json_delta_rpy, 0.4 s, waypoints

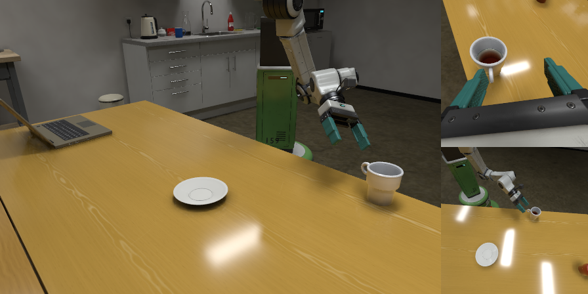R 706 182 861, 81 25 -53, 46 -83 31, 94. Camera 1571 -31 1202, -91 -14 -39, -14 99 -3

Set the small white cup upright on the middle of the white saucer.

{"arm": {"position": {"x": 11.9, "y": 35.9, "z": -28.4}, "rotation": {"roll": 15.0, "pitch": 9.5, "yaw": 12.2}}}
